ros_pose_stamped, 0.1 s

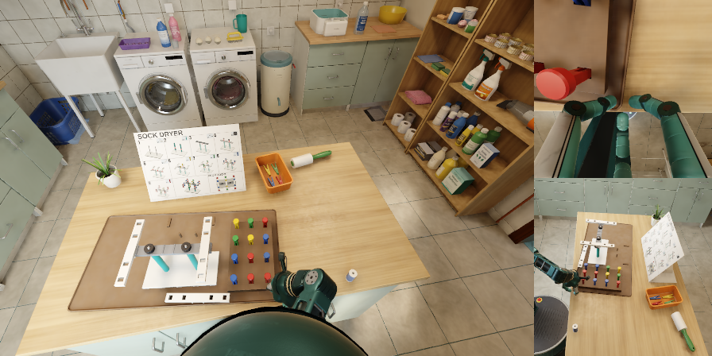R 340 -32 880, 4 4 -100, -28 -96 -5, 22, tips 0 -20 153, 16 10 152, -17 10 152. Base. Head 5 49. Camera 108 6 1735, 66 5 -75, 8 -100 0
pose: {position: {x: 0.3404, y: -0.0316, z: 0.8804}, orientation: {x: -0.990, y: 0.139, z: -0.019, w: 0.024}}
gripper: {position: 0.0221}
thumb: {thumb_x: 0.0000, thumb_y: -0.0201, thumb_z: 0.1526}
index: {index_x: 0.0165, index_y: 0.0095, index_z: 0.1523}
middle: {middle_x: -0.0165, middle_y: 0.0095, middle_z: 0.1523}
base: {forward: 0.0000, left: 0.0000, turn_left: 0.000}
head: {pan: 0.080, tilt: 0.853}

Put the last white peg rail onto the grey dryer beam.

pose: {position: {x: 0.3379, y: -0.0379, z: 0.8804}, orientation: {x: -0.990, y: 0.140, z: -0.019, w: 0.023}}
gripper: {position: 0.0219}
thumb: {thumb_x: 0.0000, thumb_y: -0.0198, thumb_z: 0.1526}
index: {index_x: 0.0168, index_y: 0.0097, index_z: 0.1524}
middle: {middle_x: -0.0169, middle_y: 0.0096, middle_z: 0.1524}
